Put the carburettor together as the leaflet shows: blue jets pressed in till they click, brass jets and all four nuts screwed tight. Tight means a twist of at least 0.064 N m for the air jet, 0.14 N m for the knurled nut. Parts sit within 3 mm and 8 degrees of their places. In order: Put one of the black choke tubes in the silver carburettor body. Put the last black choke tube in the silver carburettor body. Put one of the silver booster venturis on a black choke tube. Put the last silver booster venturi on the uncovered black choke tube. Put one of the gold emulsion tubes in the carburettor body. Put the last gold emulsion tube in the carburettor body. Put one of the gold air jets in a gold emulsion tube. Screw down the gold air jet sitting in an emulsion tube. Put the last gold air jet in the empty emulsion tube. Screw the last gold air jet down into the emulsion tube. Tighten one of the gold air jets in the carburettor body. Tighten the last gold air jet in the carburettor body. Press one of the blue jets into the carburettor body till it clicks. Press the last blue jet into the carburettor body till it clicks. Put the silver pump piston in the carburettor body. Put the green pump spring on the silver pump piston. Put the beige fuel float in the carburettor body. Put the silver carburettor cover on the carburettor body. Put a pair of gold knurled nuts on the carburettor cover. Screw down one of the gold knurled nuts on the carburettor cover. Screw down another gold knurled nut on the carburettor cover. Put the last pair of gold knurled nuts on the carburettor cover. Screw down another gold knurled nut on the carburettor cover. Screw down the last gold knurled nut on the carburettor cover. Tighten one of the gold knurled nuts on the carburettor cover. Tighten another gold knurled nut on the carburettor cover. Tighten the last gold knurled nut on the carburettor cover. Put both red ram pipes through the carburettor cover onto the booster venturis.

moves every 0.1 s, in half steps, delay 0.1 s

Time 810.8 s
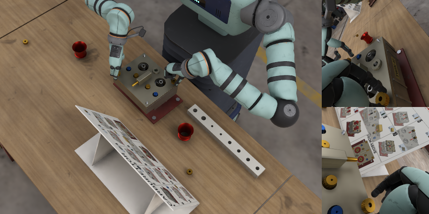C559 R485803463500600500479500402020t512516604i513562605m505536562e458786546 L535802456500600500592500461004t505474605i521453606m505462557e618773411

Lt494500500i505499500
Lt496502500i504497500
Lt501504500i499495500
Lt508506500i493493500
Lt512506500i488494500
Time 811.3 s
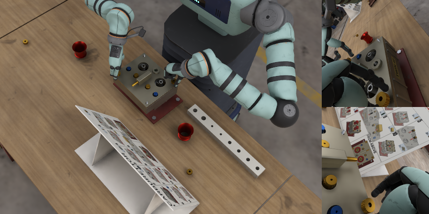C559 R485803463500600500479500402020t512516604i513562605m505536562e458786546 L535802456500600500592500461008t503477605i523449606m505462557e618773411

Lt512503499i490497499
Lt507498499i494503499
Lt504491498i499509498
Lt501487498i501513498
Lt498488498i501512497
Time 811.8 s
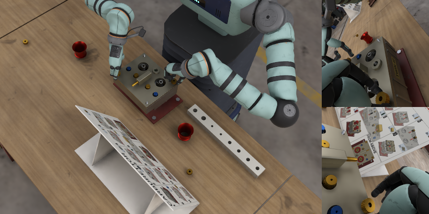C559 R485803463500600500479500402020t512516604i513562605m505536562e458786546 L535802456500600500592500461008t513477604i513450606m505462557e618773411

Li502511497
Lt498488497i502512496
Li503512496
Lt498487497i503512496
Lt498486497i504512496
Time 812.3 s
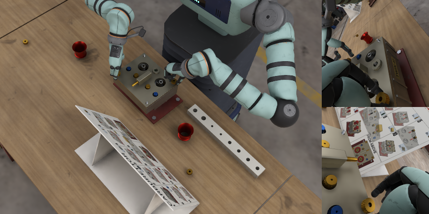C559 R485803463500600500479500402020t512516604i513562605m505536562e458786546 L535802456500600500592500461008t511477605i515451606m505462557e618773411

Lt498485497i503513496
hold
Lt501485498i499513496
Lt496497500i502502500
Lt495500500i504499500
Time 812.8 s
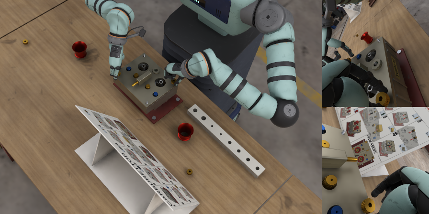C559 R485803463500600500479500402020t512516604i513562605m505536562e458786546 L535802456500600500592500461003t503474605i523454606m505462557e618773411

Lt495501500i504498500
Lt499503500i501496500
Lt505506500i495494500
Lt511507500i489493500
Lt513505500i488495500
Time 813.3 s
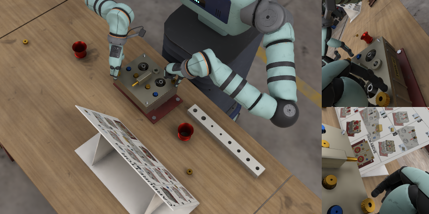C559 R485803463500600500479500402020t512516604i513562605m505536562e458786546 L535802456500600500592500461010t505478605i520448606m505462557e618773411

Lt510501499i493500499
Lt505493498i497507498
Lt502488497i501513497
Lt501487497i502513497
Lt498488498
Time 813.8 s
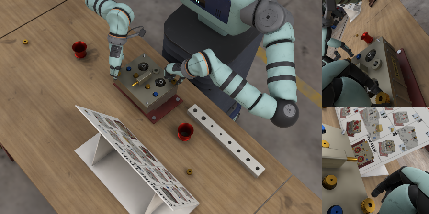C559 R485803463500600500479500402020t512516604i513562605m505536562e458786546 L535802456500600500592500461008t514477604i513451606m505462557e618773411

Li502511497
Lt497488497i502511496
Lt498487497i503512496
Lt498486497
Lt498486497i502512496
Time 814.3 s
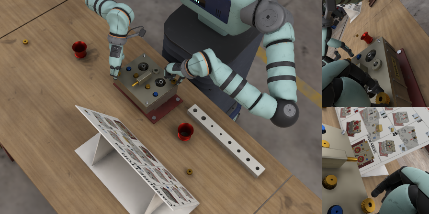C559 R485803463500600500479500402020t512516604i513562605m505536562e458786546 L535802456500600500592500461007t509477604i517451606m505462557e618773411

Lt499485498i501513496
hold
Lt502485498
Lt496498500i503500500
Lt495501500i505498500
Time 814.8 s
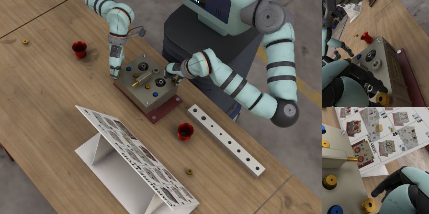C559 R485803463500600500479500402020t512516604i513562605m505536562e458786546 L535802456500600500592500461003t503473605i522454606m505462557e618773411

Lt496502499i503497500
Lt502505500i498495500
L502498502t509507500i492493500
Lt513506500i488494500
Lt511503500i490498500
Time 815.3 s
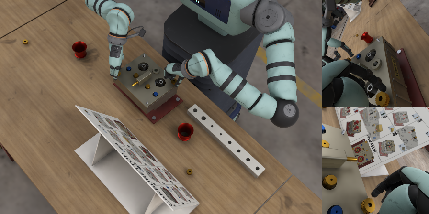C559 R485803463500600500479500402020t512516604i513562605m505536562e458786546 L535802456500600500592500461012t508479605i518447606m505462557e618773411

Lt506496499i495504499
Lt503490498i500511498
Lt501486497i502514497
Lt498488497i502512497
hold
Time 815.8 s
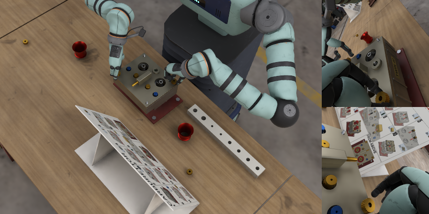C559 R485803463500600500479500402020t512516604i513562605m505536562e458786546 L535802456500600500592500461008t513477604i513450606m505462557e618773411

Li502512496
Lt498488497i503512496
Lt497487497
Lt497486498i503513496
Lt498485498i502513496
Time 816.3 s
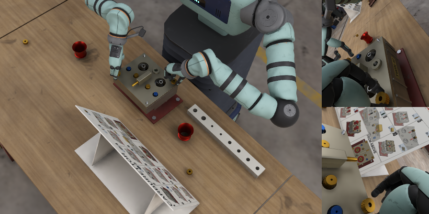C559 R485803463500600500479500402020t512516604i513562605m505536562e458786546 L535802456500600500592500461007t509476605i517451606m505462557e618773411

Li501513496
Li499513496
Lt497498499i503501499
Lt495501499i504499499
Li504498500
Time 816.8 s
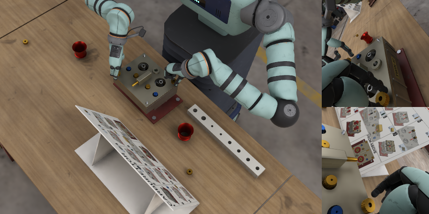C559 R485803463500600500479500402020t512516604i513562605m505536562e458786546 L535802456500600500592500461003t502473604i524453606m505462557e618773411

Lt499504500i500496500
Lt506506500i494494500
Lt512507501i489494500
Lt513505500i489495500
Lt509499500i493501500
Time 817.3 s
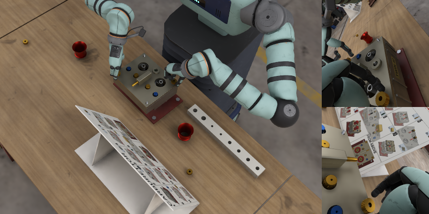C559 R485803463500600500479500402020t512516604i513562605m505536562e458786546 L535802456500600500592500461014t510480605i516446606m505462557e618773411

Lt504492498i498508498
Lt501487497i501514497
Lt498487498i502513497
hold
Lt498488497i502512496
Lt498488497i503512496
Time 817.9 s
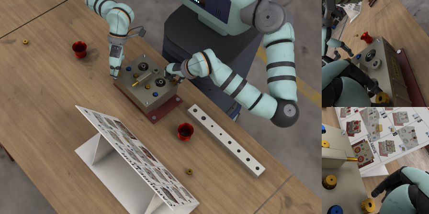C559 R485803463500600500479500402020t512516604i513562605m505536562e458786546 L535802456500600500592500461008t512477605i514450606m505462557e618773411

Lt497487497
Lt497486497i503512496
Li502513496
Lt499485497
Li500513496
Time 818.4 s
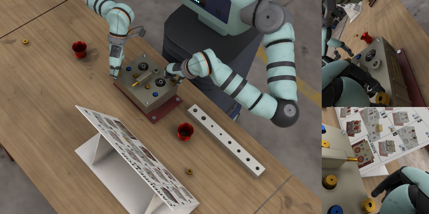C559 R485803463500600500479500402020t512516604i513562605m505536562e458786546 L535802456500600500592500461006t507475605i519452606m505462557e618773411

Lt496497500i503503500
Lt495499500i504500500
Lt495501500i505499500
Lt498503500i502497499
Lt504506500i497494500
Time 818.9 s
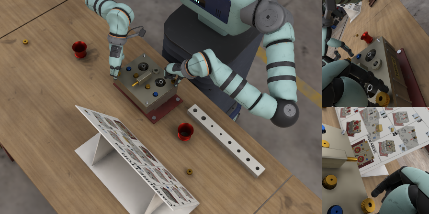C559 R485803463500600500479500402020t512516604i513562605m505536562e458786546 L535802456500600500592500461004t500474605i525453606m505462557e618773411

Lt510507500i490493500
Lt513506500i488494500
Lt510502499i491499499
Lt506495499i496506499
Lt502488498i500512498
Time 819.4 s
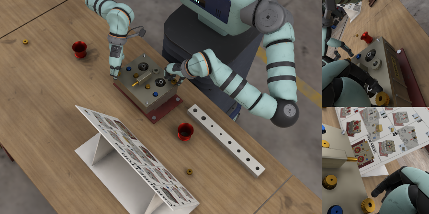C559 R485803463500600500479500402020t512516604i513562605m505536562e458786546 L535802456500600500592500461013t513480604i513446606m505462557e618773411

Lt501486497i502514497
Lt498488498
Lt498489497i502512496
Lt497488497i502512496
Li503512496
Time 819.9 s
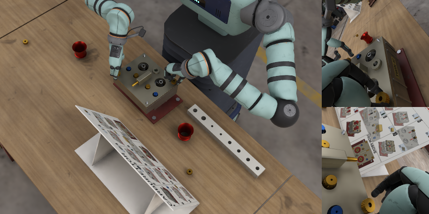C559 R485803463500600500479500402020t512516604i513562605m505536562e458786546 L535802456500600500592500461008t512477604i514450606m505462557e618773411

Lt498487497i504512496
Lt498486498i503513496
Lt499486498i502513496
Lt500486498i500513496
Li499513496
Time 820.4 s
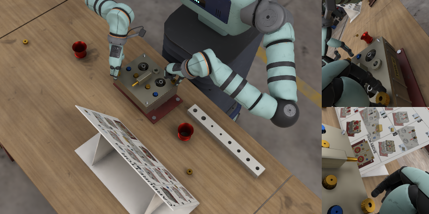C559 R485803463500600500479500402020t512516604i513562605m505536562e458786546 L535802456500600500592500461004t505474605i521453606m505462557e618773411

Lt496498500i502501500
Lt495501500i504498500
Lt496502500i503497500
Lt501505500i499495500
Lt508507500i493493500
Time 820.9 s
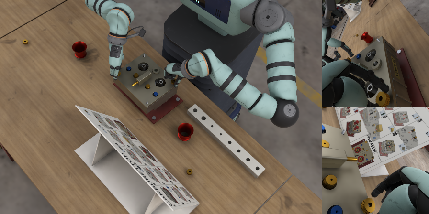C559 R485803463500600500479500402020t512516604i513562605m505536562e458786546 L535802456500600500592500461005t500475605i525452606m505462557e618773411

Lt512507500i488494500
Lt512503499i490497499
Lt507498499i494503499
Lt504491498i499509498
Lt501487497i501513497
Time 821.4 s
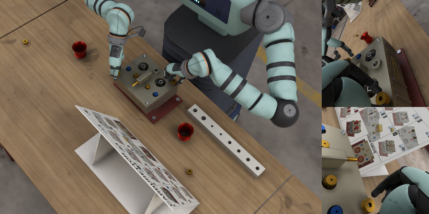C559 R485803463500600500479500402020t512516604i513562605m505536562e458786546 L535802456500600500592500461010t513478604i513449605m505462557e618773411

Lt498488497i502512497
Li502512497
Lt498488498
Li502512496
Lt498487498i503512496
Lt498486497
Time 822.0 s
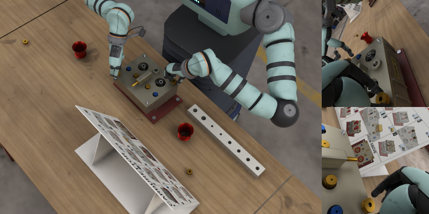C559 R485803463500600500479500402020t512516604i513562605m505536562e458786546 L535802456500600500592500461008t511477605i515451606m505462557e618773411

Lt498485497i503513496
Li501513496
Li500513496
Lt496497500i502502500
Lt495500500i503499500
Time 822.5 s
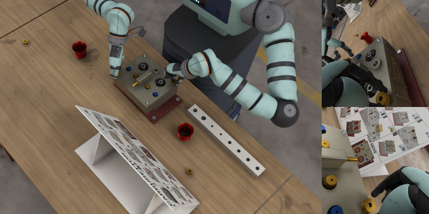C559 R485803463500600500479500402020t512516604i513562605m505536562e458786546 L535802456500600500592500461003t504474604i523454606m505462557e618773411

Lt495502500i503498500
Lt499504500i501496500
Lt505506500i496494500
Lt511506500i490493500
Lt513505500i488495500
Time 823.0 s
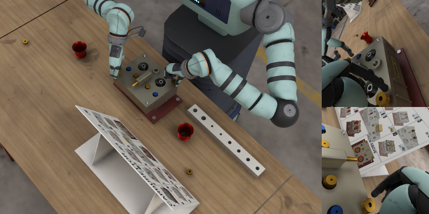C559 R485803463500600500479500402020t512516604i513562605m505536562e458786546 L535802456500600500592500461009t503477605i523449606m505462557e618773411

Lt510500499i492500499
Lt505494499i497507499
Lt502488498i501513497
Lt501487498i502514497
Lt498488497
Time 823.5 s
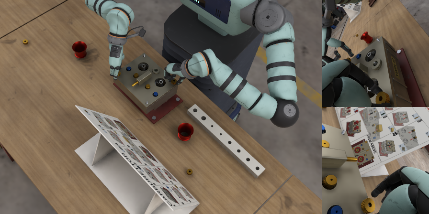C559 R485803463500600500479500402020t512516604i513562605m505536562e458786546 L535802456500600500592500461008t514477604i514450606m505462557e618773411

Lt497488497i502512496
hold
Lt498487497i503512496
Lt497486497i503512496
Li503513496
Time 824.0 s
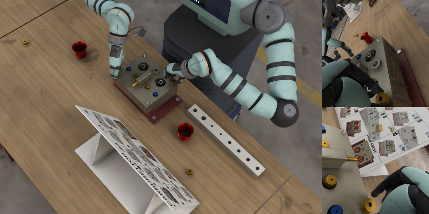C559 R485803463500600500479500402020t512516604i513562605m505536562e458786546 L535802456500600500592500461007t510476605i517451606m505462557e618773411

Lt499485498
Li500513496
Li499513496
Lt496498499i504501499
Lt494501499i505498499
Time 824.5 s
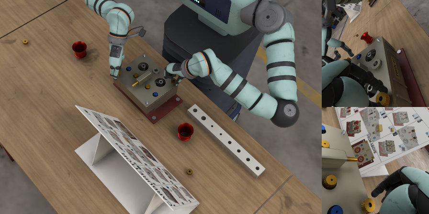C559 R485803463500600500479500402020t512516604i513562605m505536562e458786546 L535802456500600500592500461002t504473605i523454606m505462557e618773411

Lt496503500i502497500
Lt502505500i498494500
Lt508507500i491493500
Lt513506500i488494500
Lt511503500i490498500
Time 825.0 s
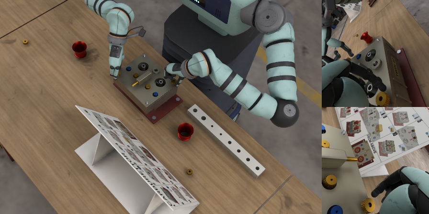C559 R485803463500600500479500402020t512516604i513562605m505536562e458786546 L535802456500600500592500461013t507479605i518446606m505462557e618773411

L500498502t507496499i495504499
Lt503489498i500511498
Lt501486497i502514497
Lt498488497i502512497
hold
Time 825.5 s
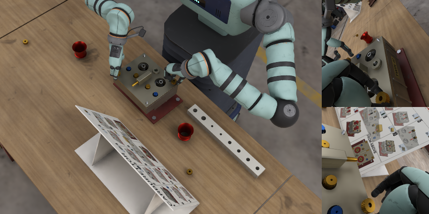C559 R485803463500600500479500402020t512516604i513562605m505536562e458786546 L535802456500600500592500461008t513477604i514451606m505462557e618773411

Lt498488497
Lt498487497i503512496
Lt497486497
Li503512496
Lt499485497i502513496
Lt500485498
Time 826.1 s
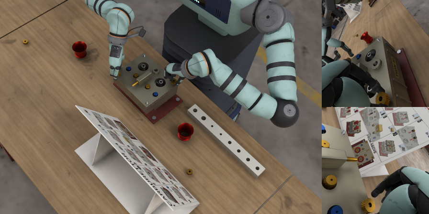C559 R485803463500600500479500402020t512516604i513562605m505536562e458786546 L535802456500600500592500461006t508476604i518452606m505462557e618773411

Li499513496
Lt496497500i502501500
Lt495500500i504498500
Lt496502500
Lt500504500i500496500
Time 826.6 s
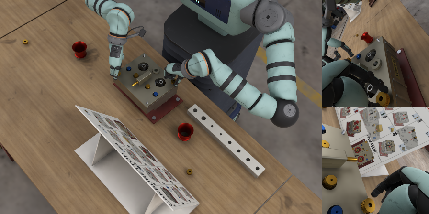C559 R485803463500600500479500402020t512516604i513562605m505536562e458786546 L535802456500600500592500461003t501473605i525453606m505462557e618773411

Lt507506500i494494500
Lt512507500i489493500
Lt513505500i489495500
Lt508499499i493501499
Lt504492498i498508498
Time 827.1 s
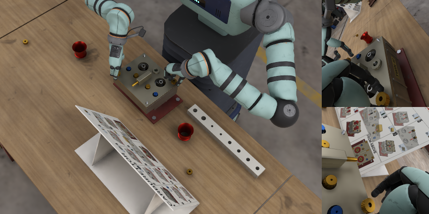C559 R485803463500600500479500402020t512516604i513562605m505536562e458786546 L535802456500600500592500461014t512481605i515446606m505462557e618773411

Lt501487497i501514497
Lt498487497i502513497
hold
hold
Lt498488497i502511496
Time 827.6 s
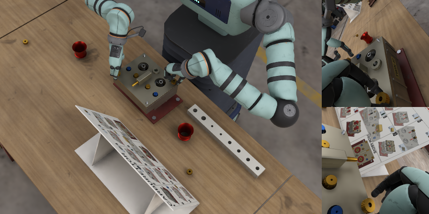C559 R485803463500600500479500402020t512516604i513562605m505536562e458786546 L535802456500600500592500461008t512477604i514451606m505462557e618773411

Lt498487497i503512496
Lt497486497
Lt498485497i503512496
Lt499485498i501513497
hold
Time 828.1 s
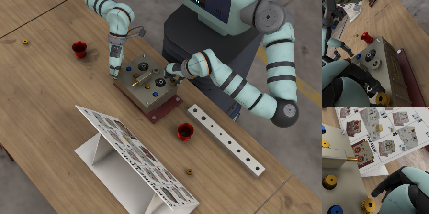C559 R485803463500600500479500402020t512516604i513562605m505536562e458786546 L535802456500600500592500461005t506475604i520452606m505462557e618773411

Lt496496500i503502500
Lt495499499i504500499
Lt494500499i505499499
Lt498502500i502497500
L502498502t504506500i497494500
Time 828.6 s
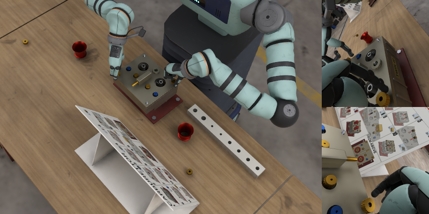C559 R485803463500600500479500402020t512516604i513562605m505536562e458786546 L535802456500600500592500461004t500474604i525452606m505462557e618773411

Lt510507500i491493500
Lt513506500i488495500
Lt510502500i491499500
Lt506495499i496506499
Lt502488498i500512497
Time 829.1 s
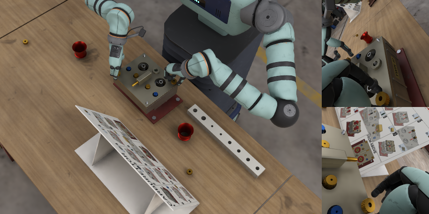C559 R485803463500600500479500402020t512516604i513562605m505536562e458786546 L535802456500600500592500461012t513480604i513447606m505462557e618773411

Lt501486497i502514496
Lt498488498
hold
Lt498488497i503512496
Lt497487497
Li503512496
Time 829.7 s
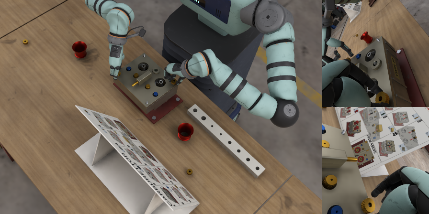C559 R485803463500600500479500402020t512516604i513562605m505536562e458786546 L535802456500600500592500461007t511476605i515451606m505462557e618773411

Lt498486497i503513496
Lt499486497
Lt500485497i501513496
Lt502486498i498513496
Lt496498500i502501500
